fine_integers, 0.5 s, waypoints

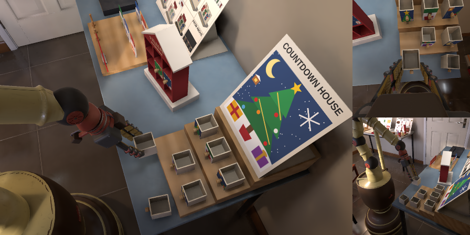R 480 40 907, 40 -3 -91, -4 -100 1, 51. Base. Camera 474 -325 1639, 18 48 -86, 94 -35 0
48001,4048,90743,30539,-562,6439,5104,0,0,0

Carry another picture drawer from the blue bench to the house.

56789,20876,99069,30634,1319,7574,4116,-1,0,1
